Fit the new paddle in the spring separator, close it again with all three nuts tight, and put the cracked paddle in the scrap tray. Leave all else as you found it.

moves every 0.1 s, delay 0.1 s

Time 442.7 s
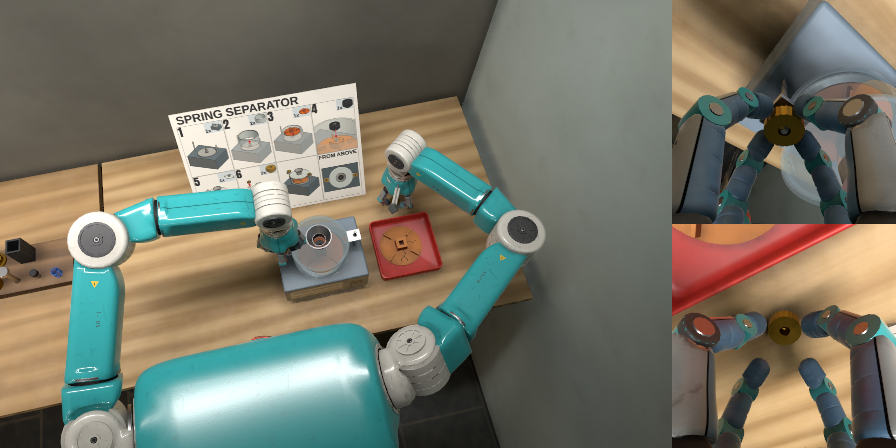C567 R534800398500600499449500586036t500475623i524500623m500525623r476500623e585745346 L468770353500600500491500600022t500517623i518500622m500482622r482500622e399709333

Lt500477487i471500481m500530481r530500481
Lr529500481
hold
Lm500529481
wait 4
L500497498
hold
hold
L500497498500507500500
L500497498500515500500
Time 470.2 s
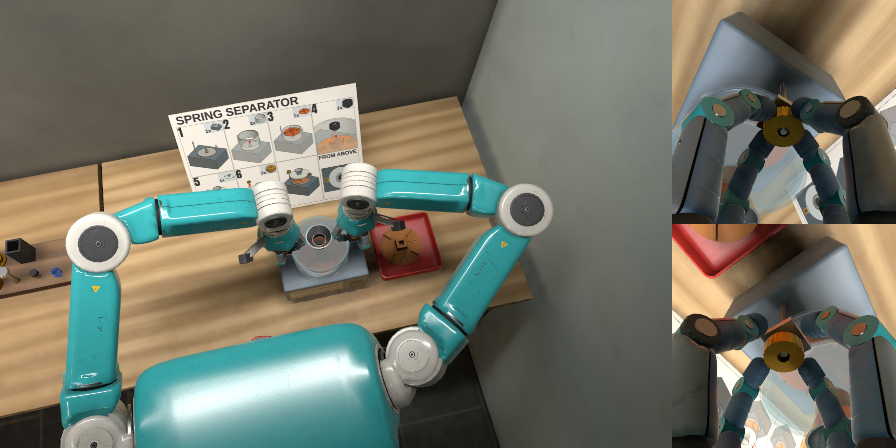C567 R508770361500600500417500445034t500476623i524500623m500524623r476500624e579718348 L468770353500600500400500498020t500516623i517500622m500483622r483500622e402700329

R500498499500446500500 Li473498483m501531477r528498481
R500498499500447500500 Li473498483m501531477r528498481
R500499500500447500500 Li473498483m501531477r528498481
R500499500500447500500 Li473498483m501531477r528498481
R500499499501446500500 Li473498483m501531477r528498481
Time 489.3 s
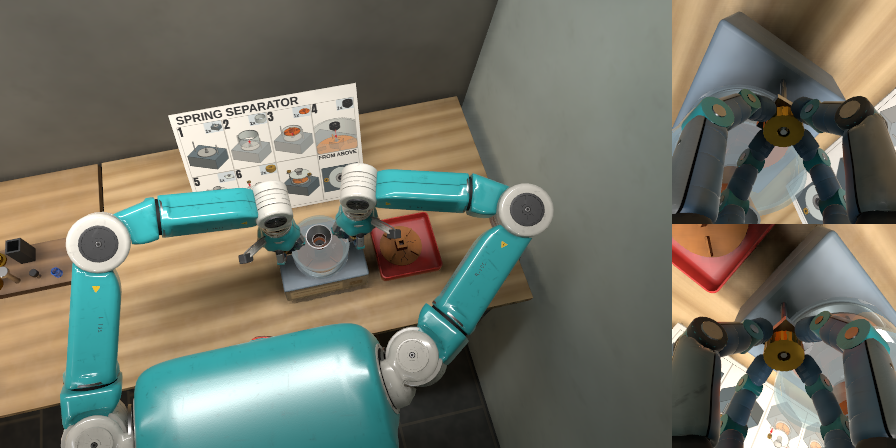C567 R508770361500600500402500480027t500480623i520500623m500520623r480500623e579716347 L468770353499600500400499498020t500516623i517500622m500483622r483500622e402701329

Rt500498500m500503500r497500500 Li473497483m502531478r528497481
Rt500498500 Li473497483m502531478r528497481
Li473497483m502531478r528497481
Ri501500500 Li473497483m502531478r528497481
Li473497483m502531478r528497481
R500499499500496500500 Li473497483m502531478r528497481
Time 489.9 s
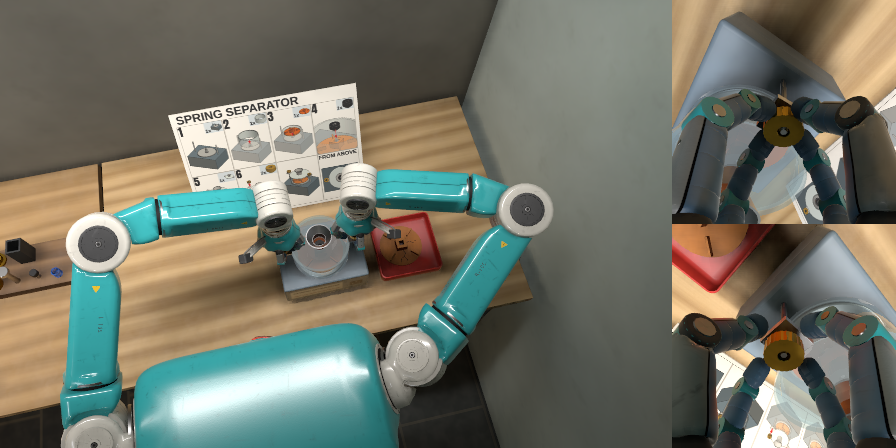C567 R508770361500600500402500480034t500477623i524500623m500524623r476500623e579716347 L468770353499600500400499498020t500516623i517500622m500483622r483500622e402701329

R500499499500485500500t500499500 Li473497483m502531478r528497481
R500498499500472500500 Li473497483m502531478r528497481
R501498499500459500500 Li473497483m502531478r528497481
R500499499500450500500 Li473497483m502531478r528497481
R500499499500447500500e500502501 Li473497483m502531478r528497481
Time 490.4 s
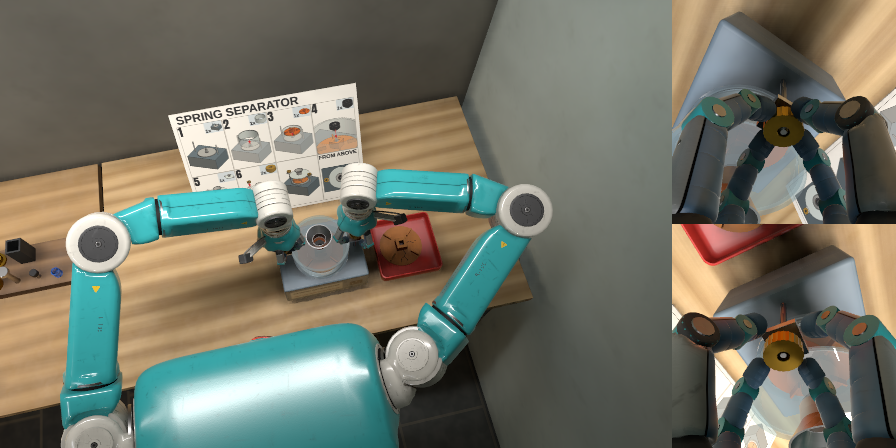C567 R508770361500600500422499437035t500476623i524500623m500524623r476500623e579717348 L468770353499600500400499498020t500516623i517500622m500483622r483500622e402701329

R500498499500446500500 Li473497483m502531478r528497481
R501498499501446500500 Li473497483m502531478r528497481
R500499499501446500500 Li473497483m502531478r528497481
R500499499500447500500 Li473497483m502531478r528497481
R500499499500447500500 Li473497483m502531478r528497481
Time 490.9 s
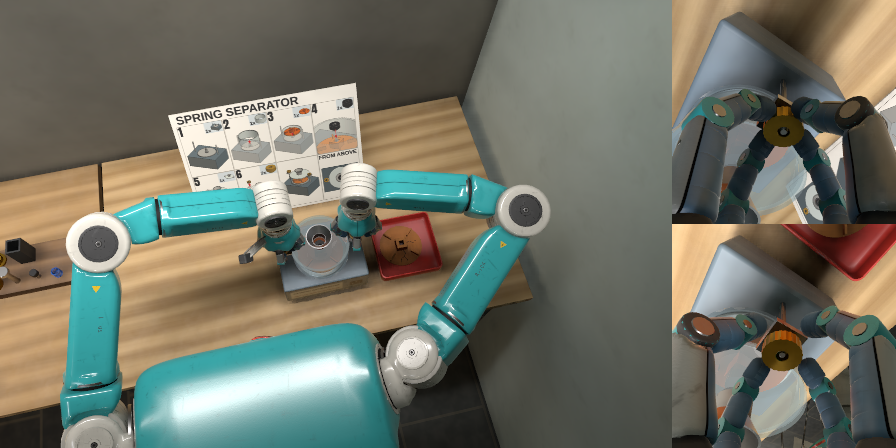C567 R507770361500600500520500402035t500476623i524500623m500524623r476500623e579721349 L468770353499600500400499498020t500516623i517500622m500483622r483500622e402700329

R500499499500446500500 Li473497483m502531478r528497481
R499499499500446500500e499504502 Li473497483m502531478r528497481
R500499499500447500500 Li473497483m502531478r528497481
R500498499500446500500 Li473497483m502531478r528497481
R500499499500446500500 Li473497483m502531478r528497481
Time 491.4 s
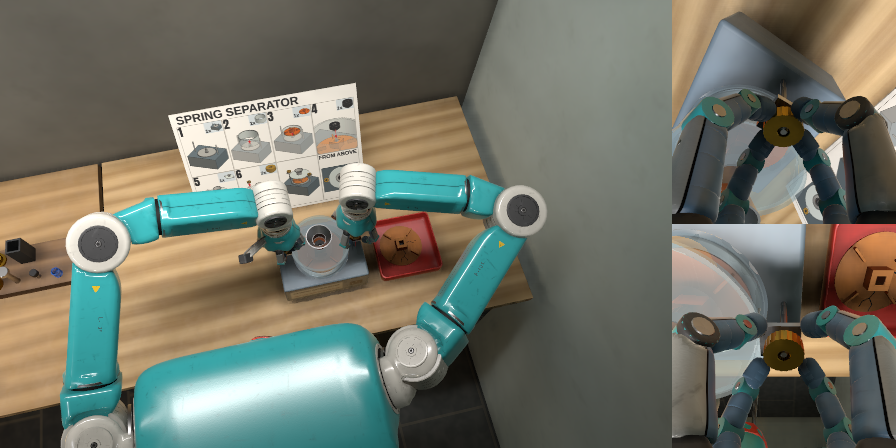C567 R507770361500600500593500464035t500476623i524500623m500524623r476500623e578724350 L468770353499600500400499498020t500516623i517500622m500483622r483500622e402700329

R500499499500447500500 Li473497483m502531478r528497481
R501498499500447500500e501502500 Li473497483m502531478r528497481
R501498499500447500500 Li473497483m502531478r528497481
R500498499500446500500 Li473497483m502531478r528497481
R500499499500446500500 Li473497483m502531478r528497481
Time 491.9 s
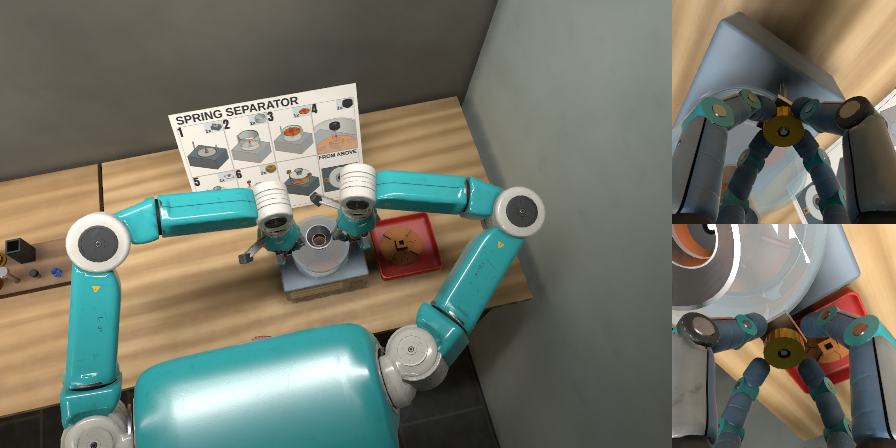C567 R507770361501600500581500558035t500476623i524500623m500524623r476500623e578726351 L468770353499600500400499498020t500516623i517500622m500483622r483500622e402700329

R500499499500447500500 Li473497483m502531478r528497481
R500499499500447500500 Li473497483m502531478r528497481
R499499499500447500500 Li473497483m502531478r528497481
R500499499500446500500e499505501 Li473497483m502531478r528497481
R500499500500447500500 Li473497483m502531478r528497481
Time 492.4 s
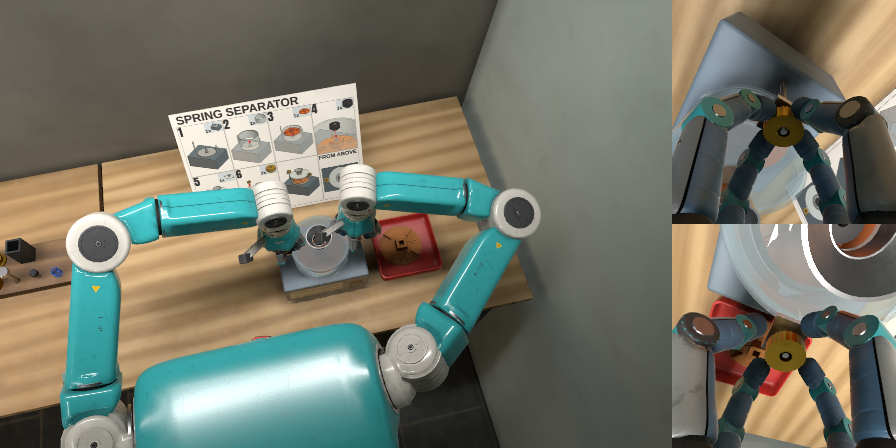C567 R507770361500600500495500600035t500476623i524500623m500524623r476500623e578730351 L468770353499600500400500498020t500516623i517500622m500483622r483500622e402701329

R500498499500447500500 Li473497483m502531478r528497481
R499498499500446500500 Li473496483m502531478r528497481
R500498499500450500500e500503501 Li473496483m502531478r528497481
R500499500500460500500 Li473496483m502531478r528497481
R500499499500472500500 Li473496483m502531478r528497481
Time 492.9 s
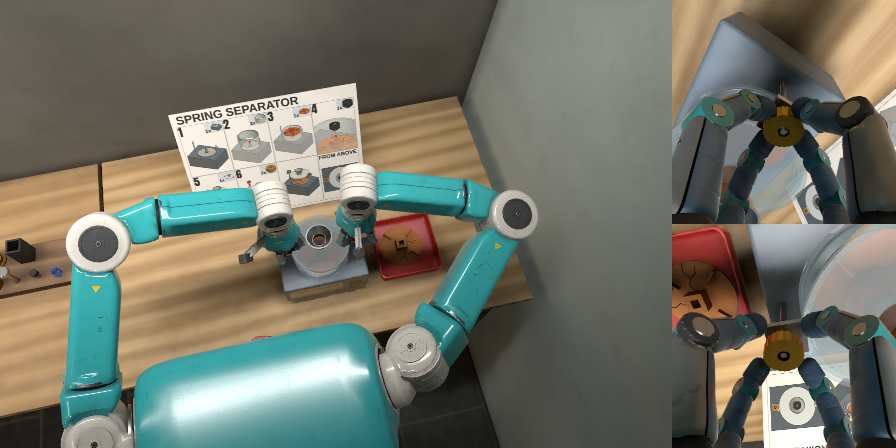C567 R508770361500600500422500563035t500476623i524500623m500524623r476500623e577732352 L468770353499600500400499498020t500516623i517500622m500483622r483500622e402700329

R500499499500487500500 Li473496483m502531478r528497481
Li473496483m502531478r528497481
Li473496483m502531478r528497481
R500498499500500500500 Li473496483m502531478r528497481
Li473496483m502531478r528497481
Li473496483m502531478r528497481
Rt500506500i495500500m500495500r505500500 Li473496483m502531478r528497481
Rt500510500 Li473496483m502531478r528497481
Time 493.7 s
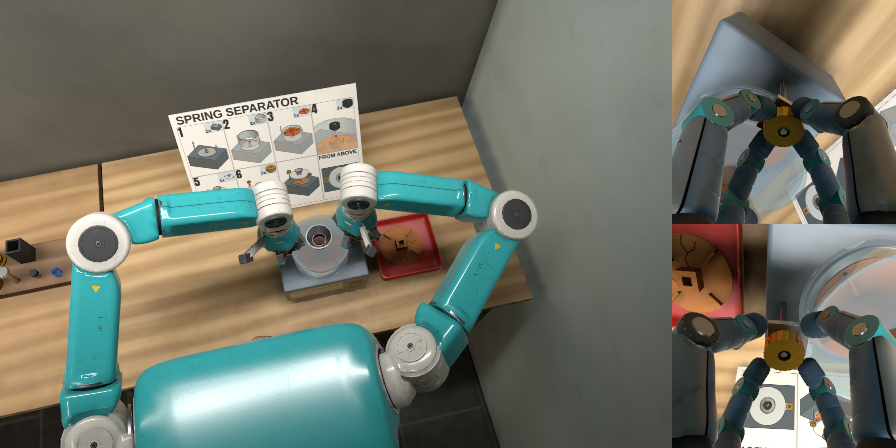C567 R508770361500600500412500548033t500477623i523500623m500523623r477500623e577733352 L468770353499600500400499498020t500516623i517500622m500483622r483500622e402700329

Rt500505500m500495500r505500500 Li473496483m502531478r528497481
Rt500504500i495500500m500495500r505500500 Li473496483m502531478r528497481
R500499499t500499500i495500500m500495500r505500500 Li473496483m502531478r528497481
Rt500502499i497500499m500497499r503500499 Li473496483m502531478r528497481
Rt500509496i489500494m500488494r512500494 Li473496483m502531478r528497481
Rt500515492i481500488m500480488r520500488 Li473496483m502531478r528497481
Rt500517491i477500487m500477486r523500486 Li473496483m502531478r528497481
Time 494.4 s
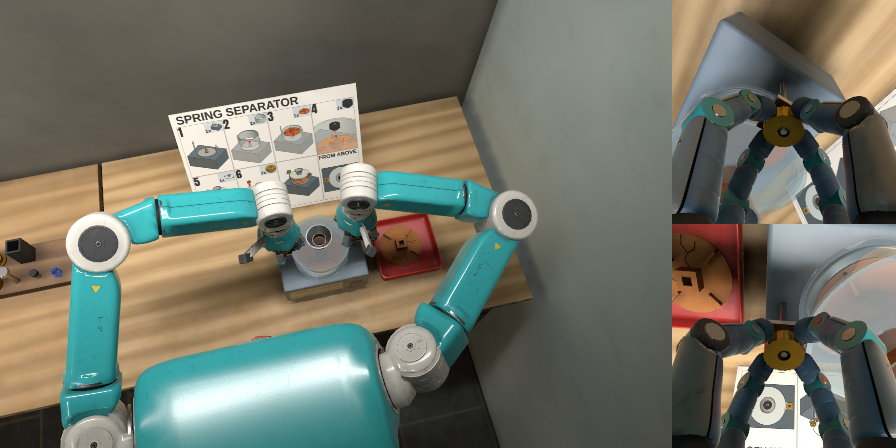C567 R508770361500600500412500548022t500483623i518500623m500518623r483500623e577733352 L468770353499600500400499498020t500516623i517500622m500483622r483500622e402700329

Ri478500487 Li473496483m502531478r528497481
Li473496483m502531479r528497481
Li473496483m502531479r528497481
Li473496483m502531478r528496481
R500498499500503500500 Li473496483m502531478r528496481
R500498499500510500500 Li473496483m502531478r528496481
R500498499500519500500 Li473496483m502531478r528496481
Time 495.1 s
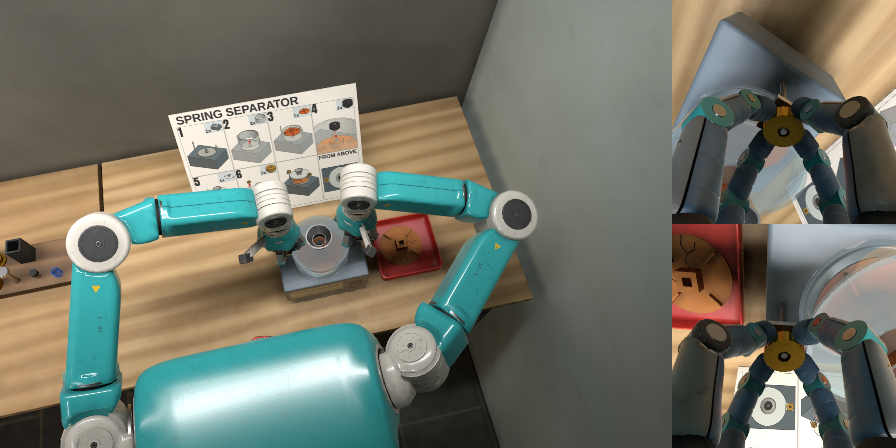C567 R508770361500600500414500551020t500483622i517500622m500517623r483500622e577733352 L468770353499600500400499498020t500516623i517500622m500483622r483500622e402700329

R500498499500529500500 Li473496483m502531478r528496481
R500498499500537500500 Li473496483m502531478r528496481
R500498499501544500500 Li473496483m502531478r528496481
R500498499501549500500e501491498 Li473496483m502531478r528496481
R500498499500552500500 Li473496483m502531478r528496481
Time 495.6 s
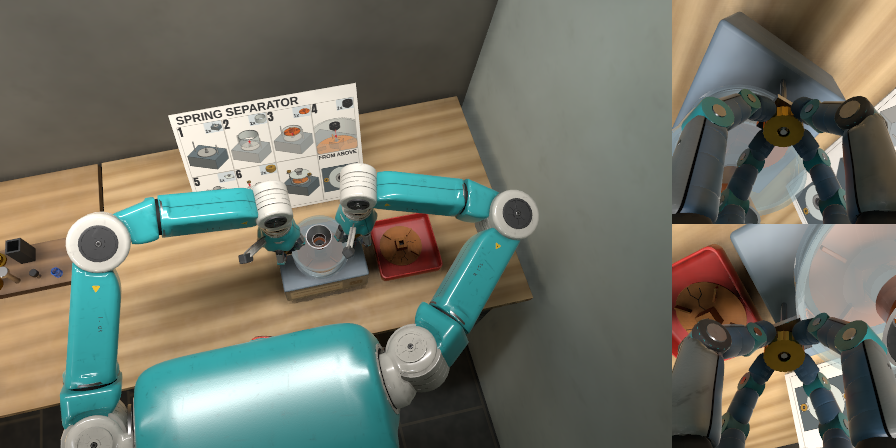C567 R507770361500600501462500592020t500483622i517500622m500517623r483500622e578730351 L468770353499600500400499498020t500516623i517500622m500483622r483500622e402700329

R500498499500552500500 Li473496483m502531478r528496481
R500498499500552500500 Li473496483m502531478r528496481
R500498499500551500500 Li473496483m502531478r528496481
R501498499500551500500 Li473496483m502531478r528496481
R501498499500552500500 Li473496483m502531478r528496481
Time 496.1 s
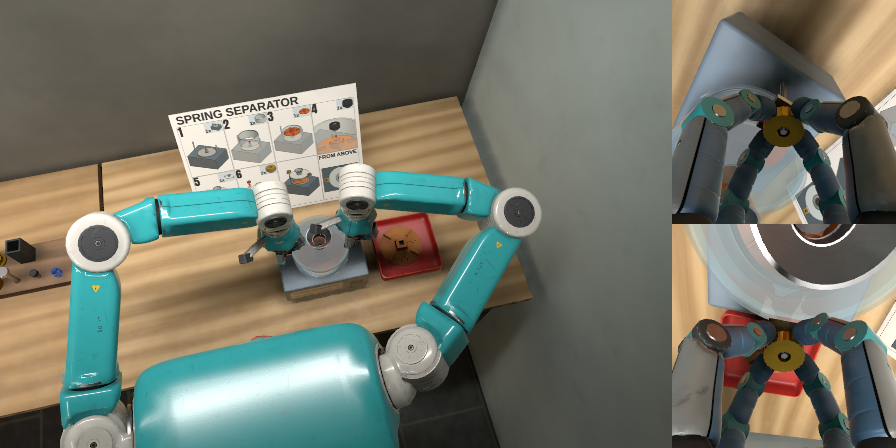C567 R507770361500600500545500589020t500483622i517500622m500517623r483500622e578728351 L468770353499600500400499498020t500516623i517500622m500483622r483500622e402700329

R501498499501552500500e502491497 Li473496483m502531478r528496481
R500498499501552500500 Li473496483m502531478r528496481
R500498499500552500500i479499488r522499487 Li473496483m502531478r528496481
R501498499500551500500 Li473496483m502531478r528496481
R501499499500551500500 Li473496483m502531478r528496481
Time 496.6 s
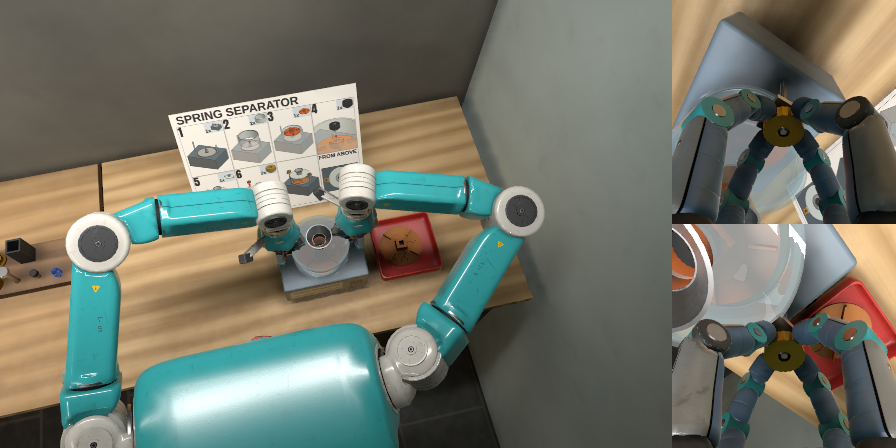C567 R507771361500600500600500505020t500483622i517500622m500517622r483500622e578725350 L468770353499600500400499498020t500516623i517500622m500483622r483500622e402700329

R501499499500551500500 Li473496483m502531478r528496481
R501498499500551500500e501491497 Li473496483m502531478r528496481
R501498499500552500500 Li473496483m502531478r528496481
R501498499500552500500 Li473496483m502531478r528496481
R501498499500551499500i479499488r522499487 Li473496483m502531478r528496481
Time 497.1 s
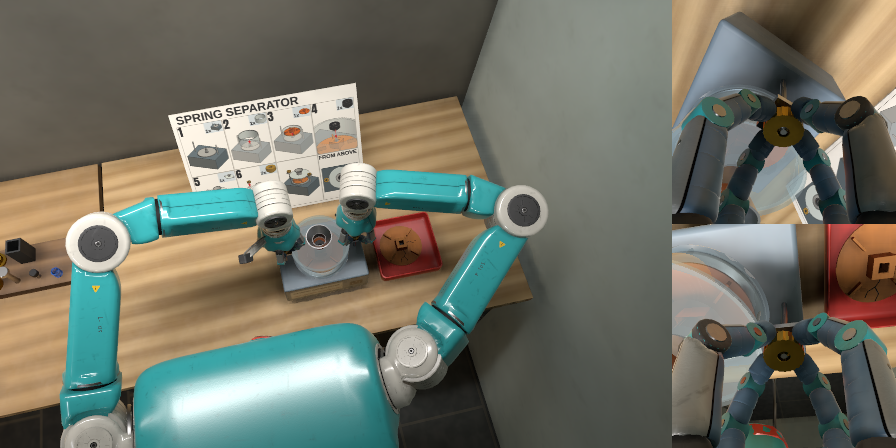C567 R507771361500600500562500422020t500483622i517500622m500517622r483500622e579721349 L468770353500600500400500498020t500516623i517500622m500483622r483500622e402700329

R501498499500551499500i479499488r522499487 Li473496483m502531478r528496481
R500498499500552500500i479499488r522499487 Li473496483m502531478r528496481
R500498499500551500500i479499488r522499487 Li473496483m502531478r528496481
R501498499500551500500i479498488r522499487 Li473496483m502531478r528496481
R501499499500551500500i479498488r522498487e500493497 Li473496483m502531478r528496481
